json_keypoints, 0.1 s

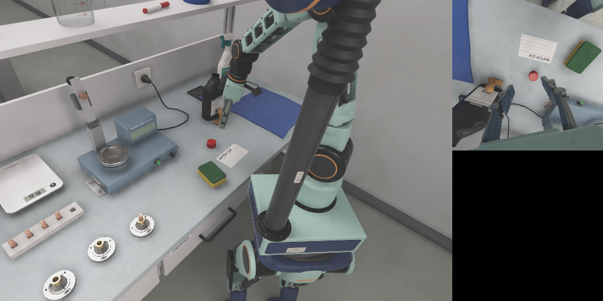R 397 221 150, 15 13 -98, -97 23 -11, 70. Camera -447 342 743, 74 -13 -67, -9 -99 9
{"arm": {"points": [379.7, 205.1, 268.0, 440.7, 210.5, 155.4, 353.6, 231.1, 145.2]}}

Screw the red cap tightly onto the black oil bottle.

{"arm": {"points": [387.5, 218.0, 251.8, 445.2, 227.9, 137.8, 355.7, 235.1, 128.8]}}
